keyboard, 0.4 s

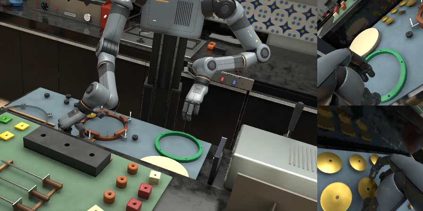R -241 789 1066, 0 100 0, -91 0 -41, 23, tips 17 19 107, 26 74 108, 6 44 70, -13 40 62. L 226 692 1218, 1 100 0, 36 0 93, 34, tips 17 -22 123, 26 -72 124, 6 -72 125, -13 -40 67. Base. Camera 815, 7 48 88, 99 -14 0

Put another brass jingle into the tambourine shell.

R> d11 r50 w29 x4 middle 0 0 -2 ring 0 1 -1
